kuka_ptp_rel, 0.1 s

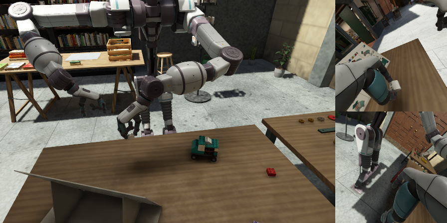R joints 79 98 -110 124 114 -46 -89, 276 -412 144, 1 0 -100, -2 100 0, 59, tips 21 4 153, 21 112 154, 9 55 92. L joints 72 16 -89 95 60 -49 9, 557 -240 158, 0 -1 -100, -29 96 -1, 13, tips 23 -34 153, 23 -80 155, 9 -56 78. Torso joints 567. Base. Camera 1313 -267 723, -83 23 -52, 27 96 -1

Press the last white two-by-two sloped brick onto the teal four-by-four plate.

R: PTP_REL {A1 -0.01, A2 -0.01, A3 -0.02, A4 -0.04, A5 0.04, A6 0.00, A7 -0.05}
R: GRIP(59.1)
L: PTP_REL {A1 -0.50, A2 3.02, A3 0.55, A4 2.16, A5 -1.94, A6 -0.30, A7 3.05}
L: GRIP(0.0)
